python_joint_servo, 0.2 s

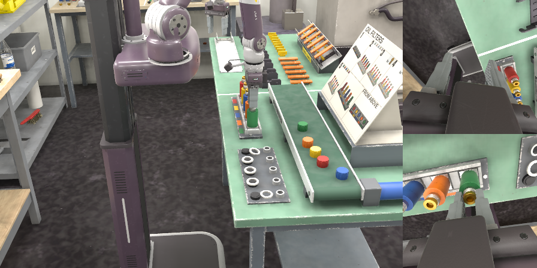R joints -34 34 43 93 1 10 33, 334 -4 984, -1 0 -100, -1 -100 0, 21. L joints 57 27 15 116 -1 22 1, 245 477 1110, 0 1 -100, 84 -54 0, 57. Torso joints 912. Base. Camera 118 -1517 1683, 2 88 -47, 100 -4 -4
right.servo_j([-0.589, 0.589, 0.759, 1.621, 0.018, 0.181, 0.580])
right.gripper.move(0.021)
left.servo_j([0.997, 0.466, 0.269, 2.016, -0.012, 0.384, 0.009])
left.gripper.move(0.057)
torso.move(0.912)
base.move(0.000, 0.000, 0.000)

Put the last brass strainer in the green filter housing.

right.servo_j([-0.589, 0.592, 0.758, 1.619, 0.016, 0.182, 0.582])
right.gripper.move(0.040)
left.servo_j([0.996, 0.466, 0.269, 2.016, -0.012, 0.385, 0.010])
